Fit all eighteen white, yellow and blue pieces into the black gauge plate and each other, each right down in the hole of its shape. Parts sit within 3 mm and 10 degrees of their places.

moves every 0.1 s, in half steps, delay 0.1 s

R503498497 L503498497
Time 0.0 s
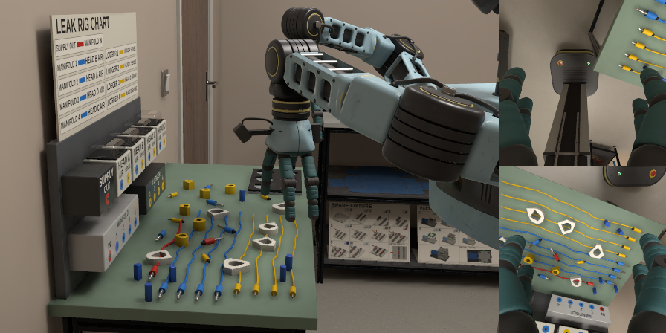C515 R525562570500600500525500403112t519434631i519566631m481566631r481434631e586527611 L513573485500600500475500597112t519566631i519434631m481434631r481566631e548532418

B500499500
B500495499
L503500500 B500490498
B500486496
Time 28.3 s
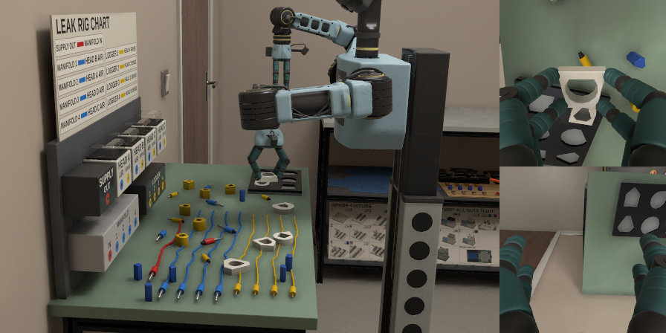C515 R527562769500600500496500400112t519434631i519566631m481566631r481434631e598527790 L516614676500600500400500490042t519528631i519469631m481476630r481523630e504555601

L575544578502526500500
L549540546
hold
hold
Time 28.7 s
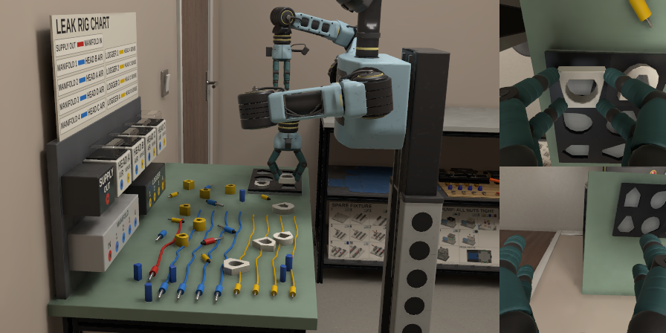C515 R527562769500600500496500400112t519434631i519566631m481566631r481434631e598527790 L529621691500600499400500508042t519528631i519469631m481476630r481523630e504559619

L504504501
hold
hold
hold
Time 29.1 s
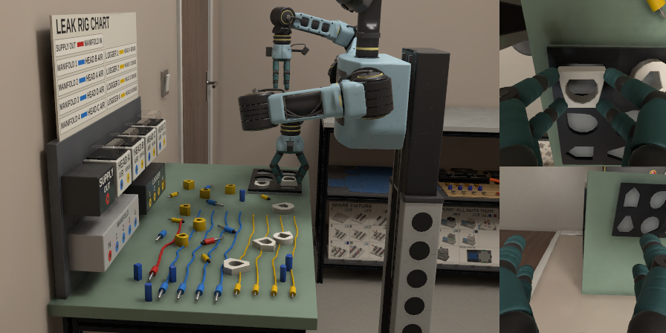C515 R527562769500600500496500400112t519434631i519566631m481566631r481434631e598527790 L530622692500600500400500508042t519528631i519469631m481476630r481523630e505560620

L502502500498502500500
L500506500494504501500
L500510500
L500512500
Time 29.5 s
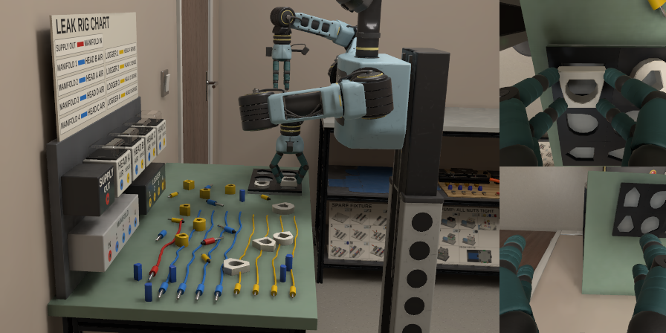C515 R527562769500600500496500400112t519434631i519566631m481566631r481434631e598527790 L530623692500600499400500510042t519528631i519469631m481476630r481523630e505560621

L502514500
L502512498i500524493m500514496r500486496
L502508498
hold
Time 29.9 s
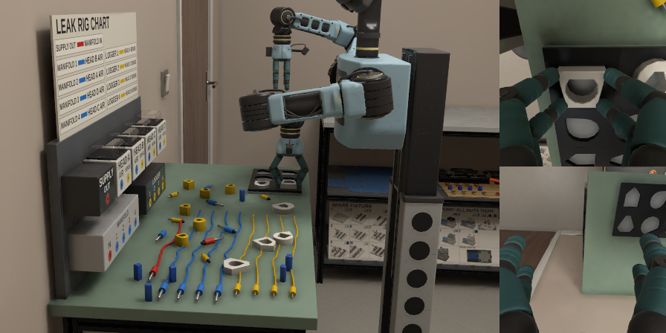C515 R527562769500600500496500400112t519434631i519566631m481566631r481434631e598527790 L530625693500600497401500510042t519528631i519469631m481476630r481523630e505561622

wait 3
L502500498t500492498i500512497m500507498r500493498
L502502498t500499500i500499500m500499500r500499500
L502500498t500502500i500498500m500498500r500502500
L501494496t500504500i500496500m500496500r500504500
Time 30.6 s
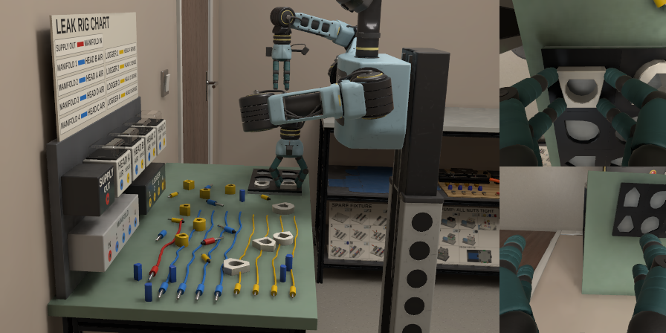C515 R527562769500600500496500400112t519434631i519566631m481566631r481434631e598527790 L530626693499600497401500510045t519529631i519468631m481474630r481524630e505561622

L495472489t500510500i500491500m500488500r500514500
L483450476500496500500t500514500i500487500m500484501r500518501
L455444442500482500500t500510500i500493500
L429450410500468500500r500508500
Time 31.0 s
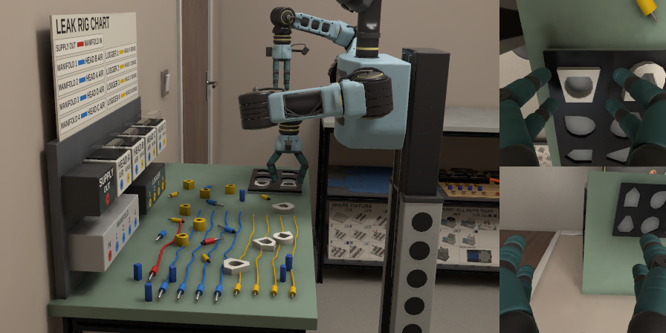C515 R527562769500600500496500400112t519434631i519566631m481566631r481434631e598527790 L528621690500600497400500509067t519541631i519458631m481462631r481537631e505560621

L406466383500458500500m500497500r500503500
L397480370500452500500
L394490366500450500500
L394496366500448500500
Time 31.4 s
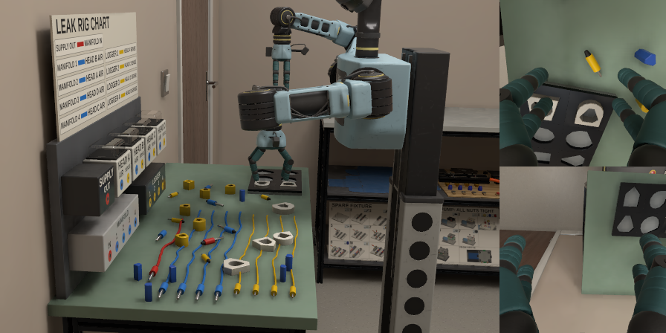C515 R527562769500600500496500400112t519434631i519566631m481566631r481434631e598527790 L513615672500600499401500485070t519543631i519457631m481458631r481542631e504556600

L394498366500448500500
L392500365500448500500
L392500363500448502500
L390500363500448502500
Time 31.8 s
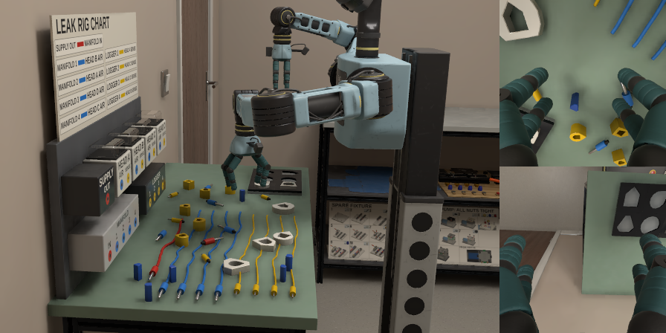C515 R527562769500600500496500400112t519434631i519566631m481566631r481434631e598527790 L495615650501600500410501457070t519543631i519457631m481457631r481542631e512555578

L392502363498448502500
L392506365498448502500
L397512370500450502500
L406520381500454502500
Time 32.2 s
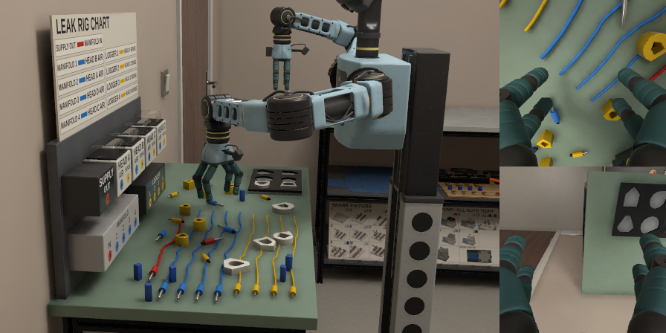C515 R527561769500600500496500400112t519434631i519566631m481566631r481434631e598527790 L477615628501600500426501433070t519543631i519457631m481457631r481542631e520554566

L427530404500466502500
L450534431498480502500e504506497
L473526460
hold
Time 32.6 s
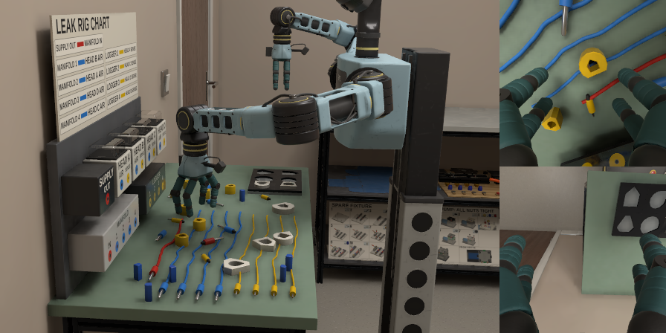C515 R527561769500600500496500400112t519434631i519566631m481566631r481434631e598527790 L466620613501600501440501420070t519543631i519457631m481457631r481542631e523555563

hold
hold
L500500498500500502500
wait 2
L502510498t500488500i500511500m500512500r500488500
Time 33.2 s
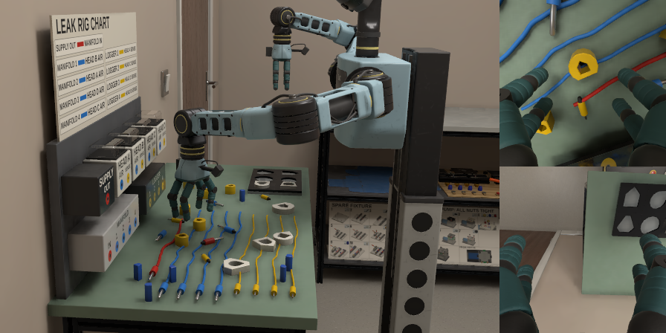C515 R527561769500600500496500400112t519434631i519566631m481566631r481434631e598526790 L464621612500600500440500420070t519543631i519457631m481457631r481542631e523555563

L502522498
L502528498t500488500i500512500m500512500r500488500
L500526498t500488500i500512500m500512500r500488500
L502516498t500488500i500512500m500512500r500488500
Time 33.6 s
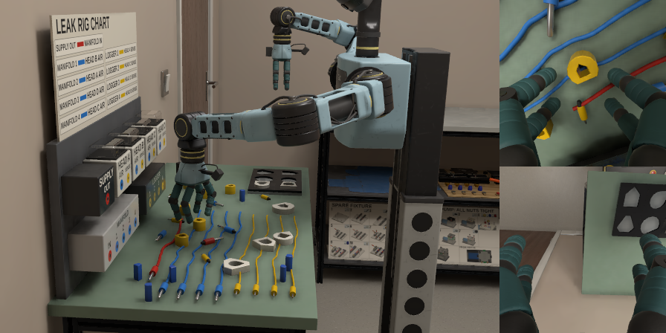C515 R527561769500600500496500400112t519434631i519566631m481566631r481434631e598526790 L464624612500600500440500420048t519531631i519467631m481468631r481532631e523556564

Lt500495500i500506500m500505500r500495500
L502502500t500496499i500508498m500508498r500492498
Lt500491497i500515495m500514495r500486495
Lt500486495i500522492m500521492r500480492
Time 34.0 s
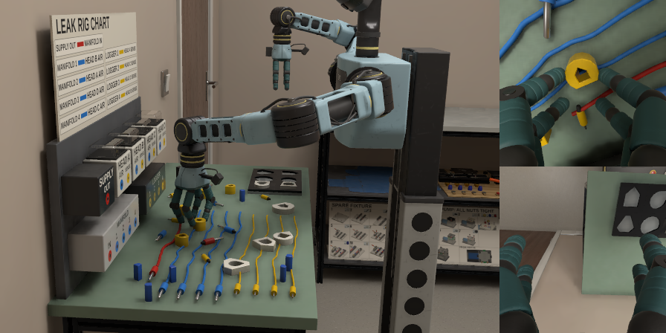C515 R527561769500600500496500400112t519434631i519566631m481566631r481434631e598526790 L464626612500600500440500420031t519523631i519476631m481478631r481522631e523557564

L502494500m500516494
L506468503500504500500t500485495i500523492m500510496r500490496
L511440509500514500500
L523424523500548500500r500495499
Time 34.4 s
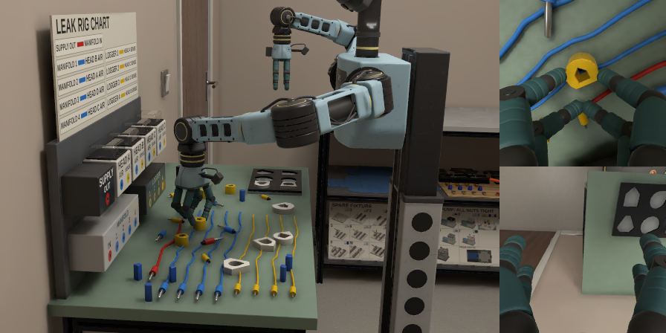C515 R527561769500600500496500400112t519434631i519566631m481566631r481434631e598526790 L464625612500600500440500420028t519521630i519477631m481494626r481506625e523557564

L535426541500586500500
L549446557500614500500e496476501
L558468566500626500500
L562486568500630500500
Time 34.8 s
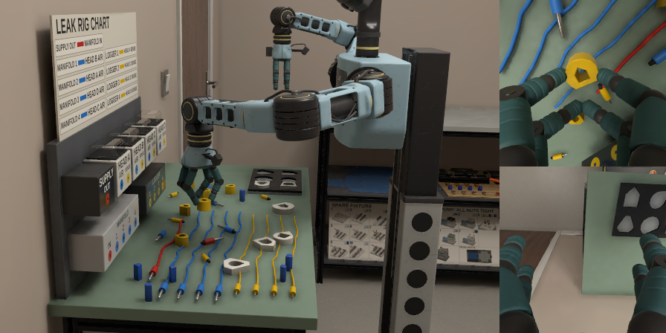C515 R527561769500600500496500400112t519434631i519566631m481566631r481434631e598526790 L469613618500600500414500450028t519521630i519477631m481494626r481506626e523553563

L564494571500630498500
L564498571500630498500
L563500573500628498500
L563500573500630500500
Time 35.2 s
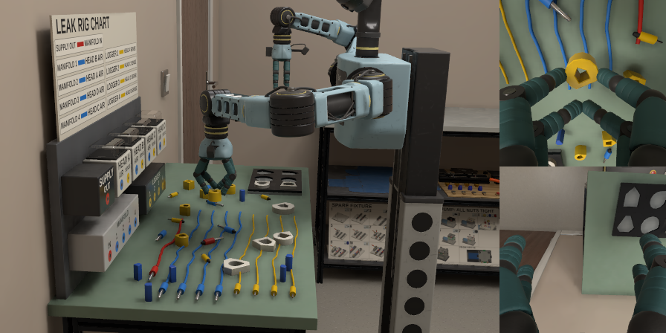C515 R527561769500600500496500400112t519434631i519566631m481566631r481434631e598526790 L479612630500600500403500523028t519521630i519477631m481494626r481506626e520552565

L563498573500630500500e474496533
L564498571502630500500e473494537
L564498571502628498500
L564500571500628498500
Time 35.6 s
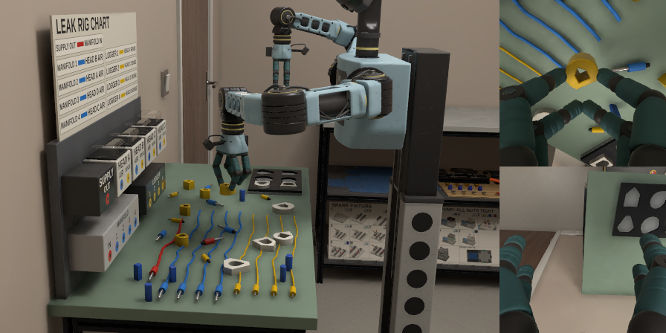C515 R527561769500600500496500400112t519434631i519566631m481566631r481434631e598527790 L489612642499600499445500583028t519521630i519477631m481494626r481506626e516552571

L564500571500630500500
L564500571500630500500
L564500571502630500500
L564498571502630498500
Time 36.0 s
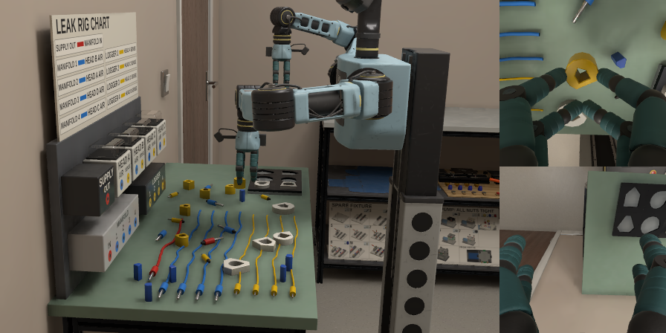C515 R527562769500600500496500400112t519434631i519566631m481566631r481434631e598527790 L500612654499600499516501599028t519521630i519477631m481494626r481506626e511552579

L564498571500630498500e473494569
L564498571500628498500
L564500571502628500500
L564500571502630500500
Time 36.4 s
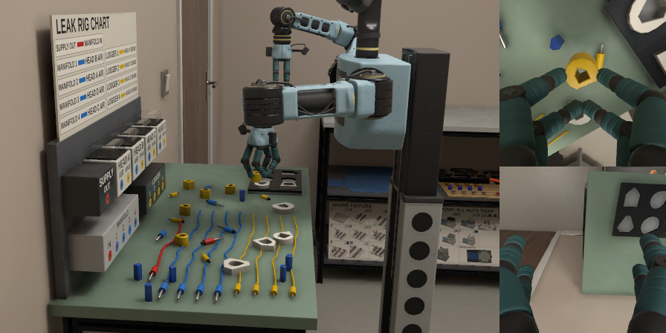C515 R527561769500600500496500400112t519434631i519566631m481566631r481434631e598527790 L510612667500600499579501561028t519521630i519477631m481494626r481506626e506551591

L564500571502630500500
L564506571500630500500
L562514568500624498500
L554528555500594498500
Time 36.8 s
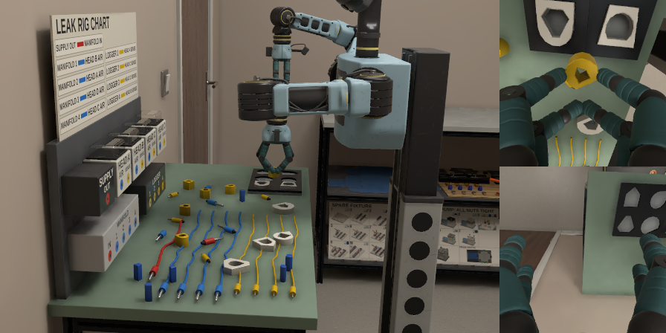C515 R527562769500600500496500400112t519434631i519566631m481566631r481434631e598527790 L520612679499600500599501490028t519521630i519477631m481494626r481506626e503551605

L541536541502562498500
L525530523
hold
L504506501502504500500
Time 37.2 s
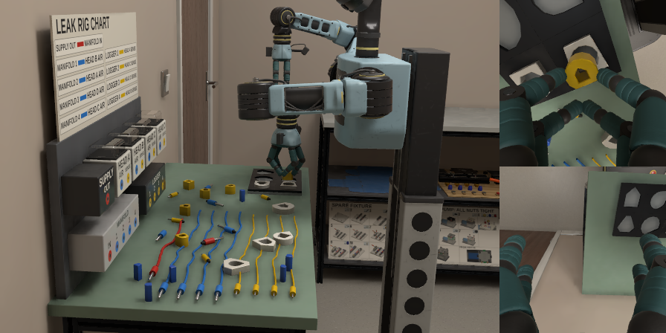C515 R527562769500600500496500400112t519434631i519566631m481566631r481434631e598527790 L527617688500600499586500448028t519521630i519477631m481494626r481506626e503554616

hold
hold
hold
L502500496
L505504495502498502500
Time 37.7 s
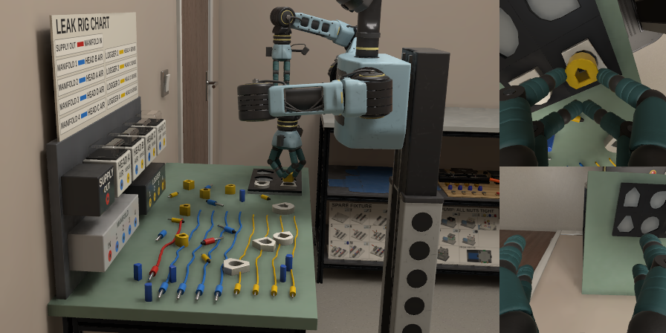C515 R527562769500600500496500400112t519434631i519566631m481566631r481434631e598527790 L527618688500600500585500447028t519521630i519477631m481494626r481506626e503554616

L505510495
L504512497
L502512496
L502512498
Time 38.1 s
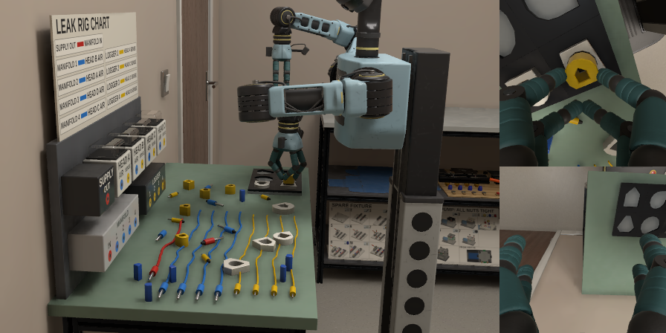C515 R527562769500600500496500400112t519434631i519566631m481566631r481434631e598527790 L528620688499600501585501448028t519521630i519477631m481494626r481506626e503555615

L502512498
L502512498
L502512498
L502512498
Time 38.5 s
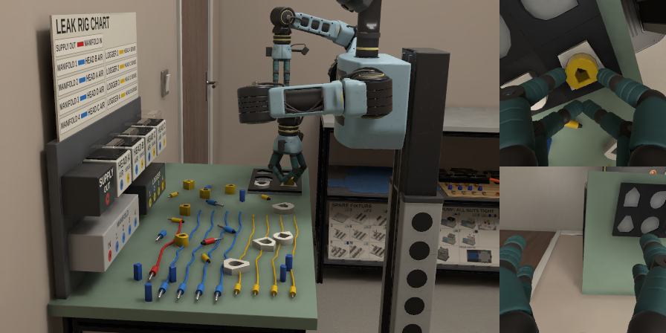C515 R527562769500600500496500400112t519434631i519566631m481566631r481434631e598527790 L528622688499600501585501448028t519521630i519477631m481494626r481506626e504555616

L502510498
hold
hold
hold
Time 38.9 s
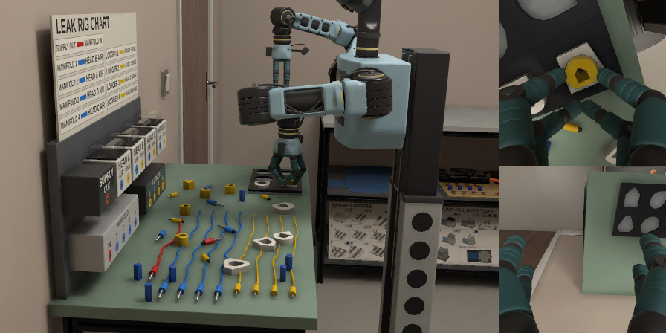C515 R527562769500600500496500400112t519434631i519566631m481566631r481434631e598527790 L528623688499600501585501448028t519521630i519477631m481494626r481506626e504556616

hold
Lt500493498i500512497m500503499r500498499
L500500498t500501500i500501500m500499500r500499500
Lt500502500i500498500m500498500r500502500
L501494494t500504500i500496500m500496500r500504500
L492474483500498500500t500507500i500493499m500487502r500514502
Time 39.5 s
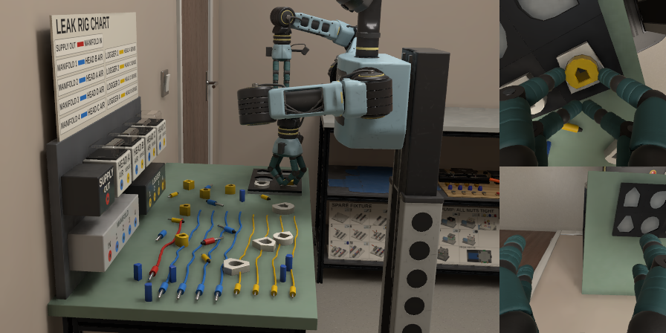C515 R527562769500600500496500400112t519434631i519566631m481566631r481434631e598527790 L528624688499600501585501448031t519523630i519475631m481492626r481507626e504556616

L478454463500492500500t500507501i500494500m500485504r500517504
L451448425500474500500t500503501i500499500m500486504r500515504
L425454390500456500500m500490502r500510502
L406466363500440500500m500494501r500506501
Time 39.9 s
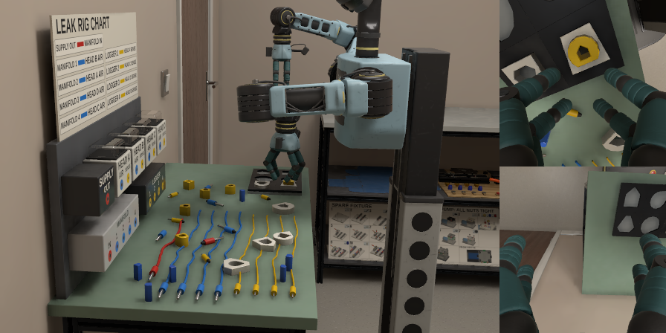C515 R527562769500600500496500400112t519434631i519566631m481566631r481434631e598527790 L524618682499600501588501452044t519529631i519470631m481478630r481522630e503553609

L400476352500434500500m500496501r500504501
L398482348498430500500
L398482348498430500500
L396482348498430500500m500499500
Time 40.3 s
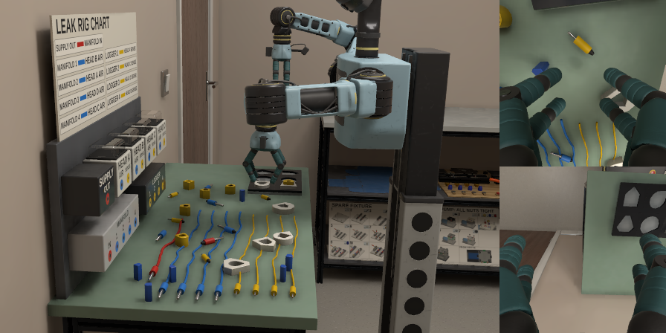C515 R527561769500600500496500400112t519434631i519566631m481566631r481434631e598527790 L508613659499600502599501485041t519529631i519471631m481472631r481528631e509550582

L396484348498430500500
L398488350498432500500
L405490359498438500500
L422494381498452500500
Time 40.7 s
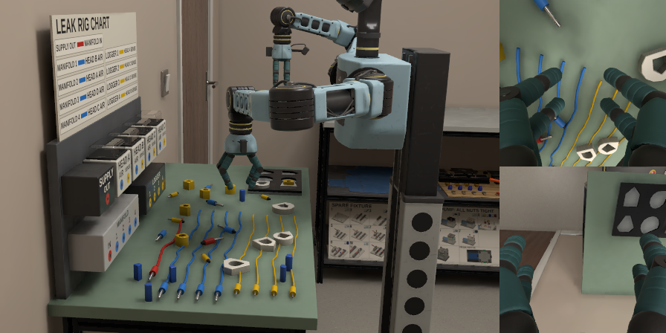C515 R527561769500600500496500400112t519434631i519566631m481566631r481434631e598527790 L491610635500600501597500525041t519529631i519471631m481472631r481528631e522549564

L443496410498468500500
L465498445498482500500
hold
hold
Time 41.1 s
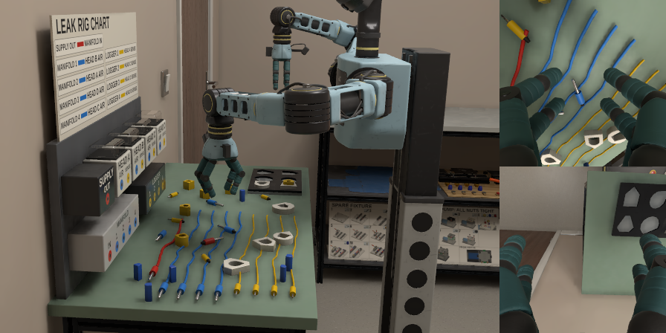C515 R527561769500600500496500400112t519434631i519566631m481566631r481434631e598527790 L480610618500600501589499546041t519529631i519471631m481471631r481528631e528549558

hold
hold
B499499500
B494492497
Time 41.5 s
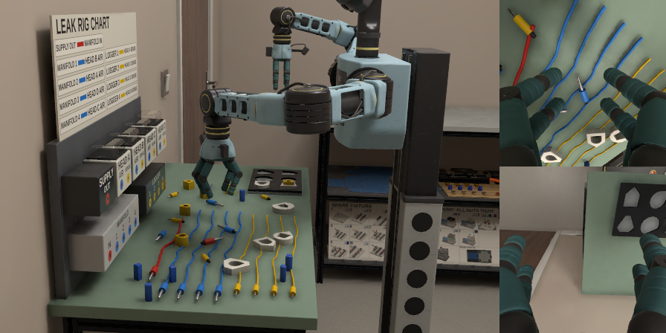C515 R527561769500600500496500400112t519434631i519566631m481566631r481434631e598527790 L479610617500600501588500547041t519529631i519471631m481471631r481528631e528549558

B485481493
B477470490
B473465488
B474466489
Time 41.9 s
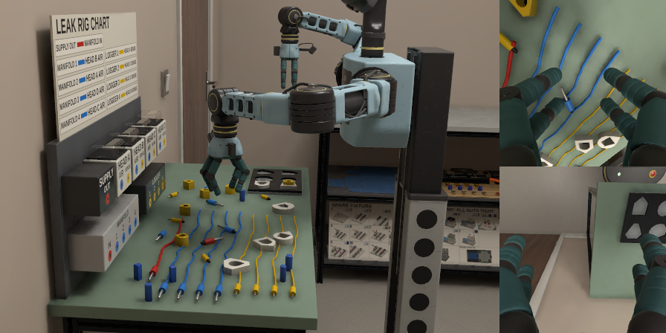C515 R537561779500600500494500400112t519434631i519566631m481566631r481434631e607527797 L486610628500600501589500545041t519529631i519471631m481471631r481528631e532549566

B481475492
B491488496
L491508485
hold
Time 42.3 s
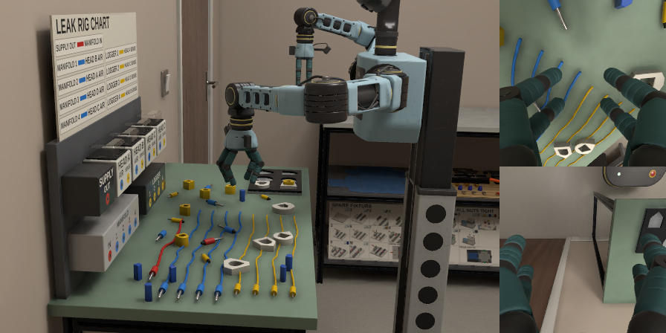C515 R548562790500600499492499400112t519434631i519566631m481566631r481434631e618527808 L493609641500600500590500543041t519529631i519471631m481471631r481528631e539549578

hold
hold
hold
hold
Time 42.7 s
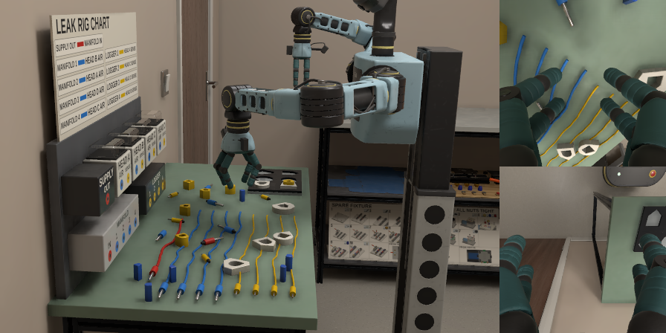C515 R546561789500600500492500400112t519434631i519566631m481566631r481434631e618527807 L492610639500600501590500543041t519529631i519471631m481471631r481528631e538549578

hold
hold
L501500468500494500500t500510500i500490500m500490500r500511500
L501500438500484500500t500516500i500484500m500484500r500517500
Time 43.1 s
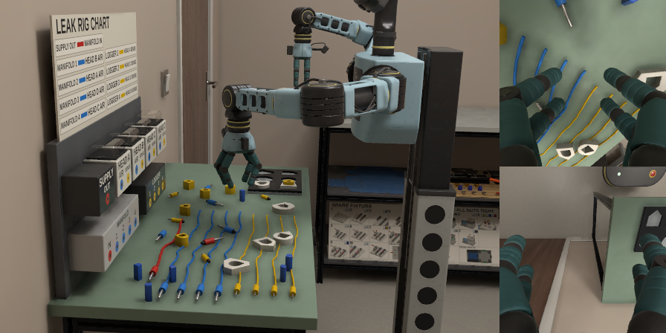C515 R546561789500600500492500400112t519434631i519566631m481566631r481434631e618527808 L492610639500600500590500543042t519529631i519471631m481471631r481529631e538549578

L501502396500468500500m500485500
L497504365500452500500
L495508343500440500500
L496510335500436500500
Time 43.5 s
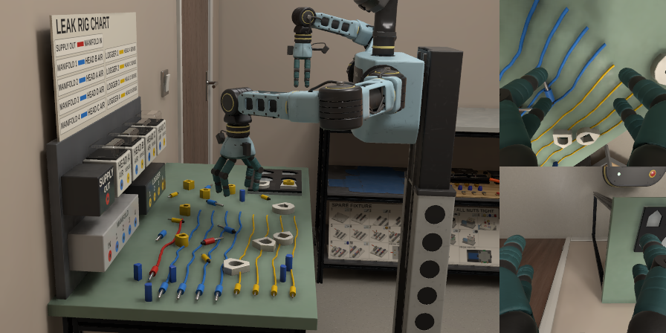C515 R547561789500600500492500400112t519434631i519566631m481566631r481434631e618527807 L492610622500600501580500560072t519544631i519456631m481456631r481544631e547549572

L496514333498434500500
L498514333498434500500
L498514331498432500500
L498514331498432500500
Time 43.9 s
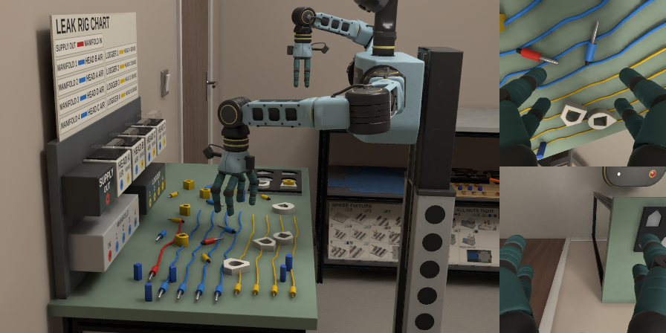C515 R547561789500600500492500400112t519434631i519566631m481566631r481434631e618527807 L491612594500600501552499585073t519545631i519456631m481455631r481545631e560550565

L496516331498432500500
L496518333496434500500
L497526343496438500500
L498534359498444500500
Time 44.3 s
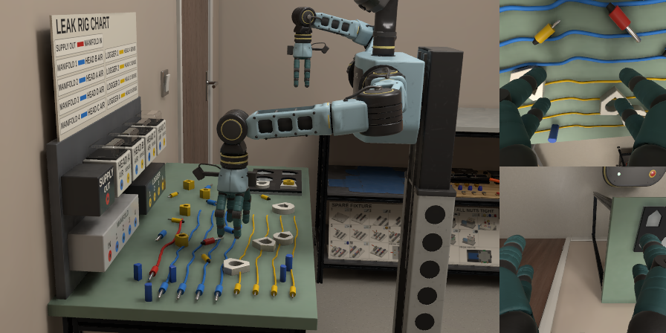C515 R547561789500600500492500400112t519434631i519566631m481566631r481434631e618527808 L490616566500600501516499599073t519545631i519456631m481455631r481545631e566550563

L499542394498460502500
L498542428
L499530462496490502500
L499516484
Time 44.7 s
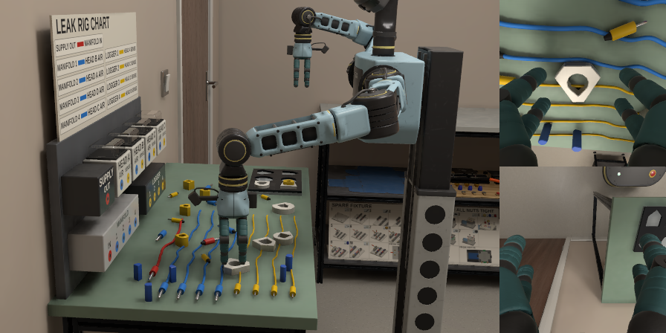C515 R546561789500600500492500400112t519434631i519566631m481566631r481434631e618527808 L490622548500600501494499600073t519545631i519456631m481455631r481545631e564551564

hold
hold
hold
hold
hold
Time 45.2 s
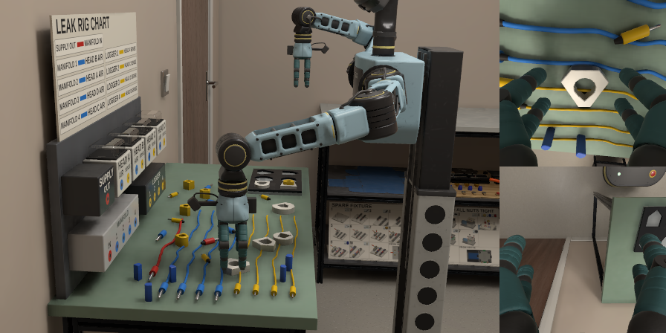C515 R546561789500600500492500400112t519434631i519566631m481566631r481434631e618527808 L490624547500600500493500600073t519545631i519456631m481455631r481545631e563552564

L502498502
L502498504
hold
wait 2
L502510502t500495500i500506500m500506500r500495500
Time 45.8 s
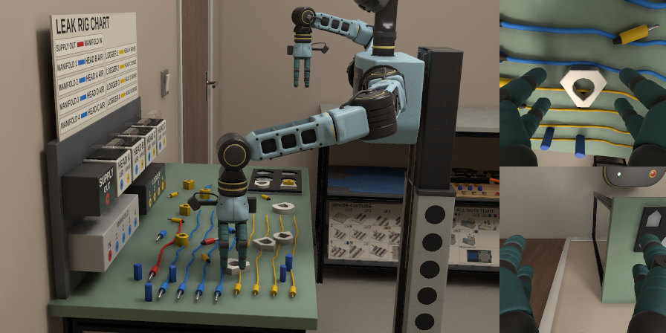C515 R546561789500600500492500400112t519434631i519566631m481566631r481434631e618527808 L490624548500600500493500600073t519545631i519456631m481455631r481545631e563552564

L504520502t500489500i500512500m500512500r500489500
L504526502t500489500i500512500m500512500r500489500
L502524502t500489500i500512500m500512500r500489500
L502516502t500488500i500512500m500512500r500488500
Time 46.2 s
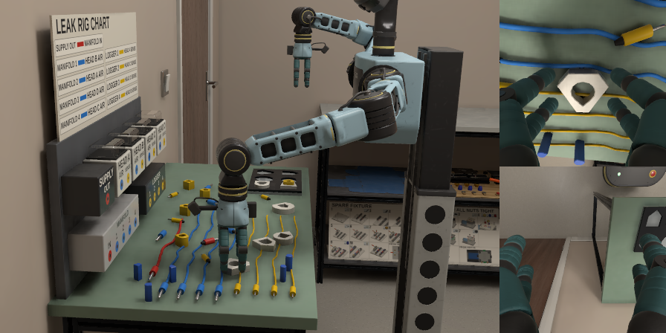C515 R546561789500600500492500400112t519434631i519566631m481566631r481434631e618527808 L490627548500600500493500600052t519534631i519466631m481466631r481535631e562553564

Lt500488500i500512500m500512500r500488500
Lt500494500i500506500m500510500r500488500
Lt500499500i500506500m500501500r500494500
L502498500t500495498i500506498m500506498r500495498
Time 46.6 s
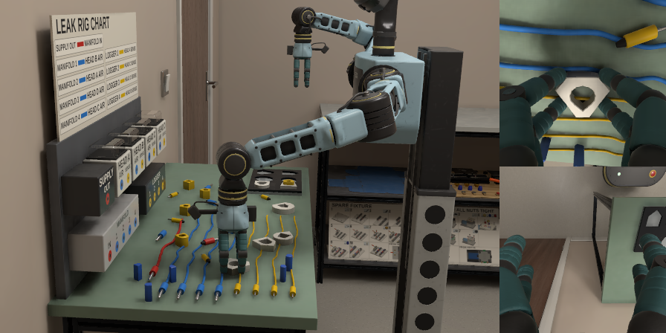C515 R546561789500600500492500400112t519434631i519566631m481566631r481434631e618527808 L490628548500600500493500600032t519524632i519475632m481475632r481525632e562553564

Lt500490496i500514495m500515495r500487495
Lt500485495i500522492m500523492r500479492
L502494502i500522492m500523492r500478492
L503470508
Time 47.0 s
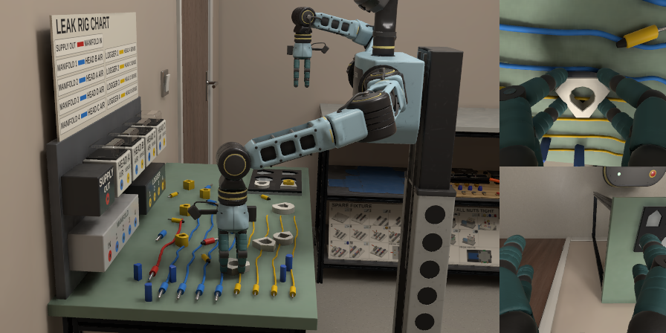C515 R546561789500600500492500400112t519434631i519566631m481566631r481434631e618527808 L490628548500600500493500600028t519522630i519477631m481476631r481524631e562553564

L506444525500502500500
L511426563
L516426604500504500500
L519442638
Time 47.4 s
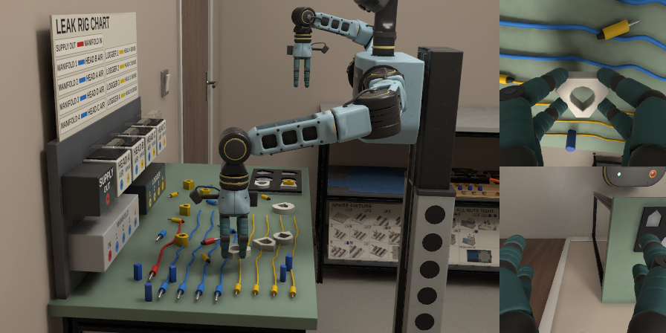C515 R546561789500600500492500400112t519434631i519566631m481566631r481434631e618527808 L491620554500600500494500600028t519521630i519478631m481476631r481524631e565551563

L523462656
L524480667502504498500
L526490671502504498500
Re498500500 L526496673502504498500e465496509
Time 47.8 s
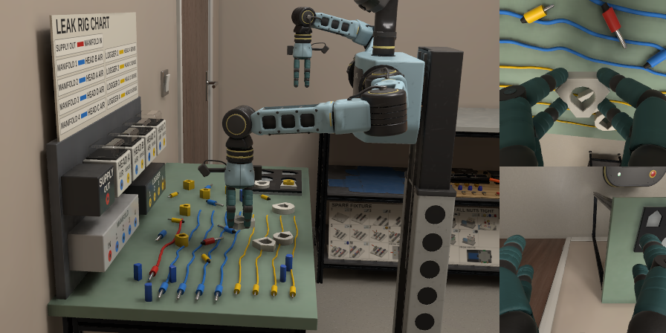C515 R546561789500600500492500400112t519434631i519566631m481566631r481434631e618527808 L493614579499600499496501600028t519521630i519478631m481476631r481524631e568550562

L526498673502504498500
L526498671502504500500
L526500671502504498500
L526500671502504500500
